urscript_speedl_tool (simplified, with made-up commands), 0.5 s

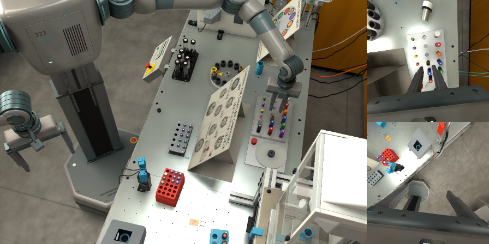R -411 949 504, 0 100 0, -90 0 -44, 128. L 395 1233 895, 0 100 0, 96 0 -27, 29. Base. Camera 2254, 0 83 56, 100 0 0

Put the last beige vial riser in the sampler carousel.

right: speedl(in_tool([0.000, 0.000, 0.000, 0.00, 0.00, 0.00]), a=5)
right: rq_move(0)
left: speedl(in_tool([0.001, 0.003, 0.107, 0.00, 0.00, 0.00]), a=5)
left: rq_move(197)
set_base([0.000, 0.000, 0.000])
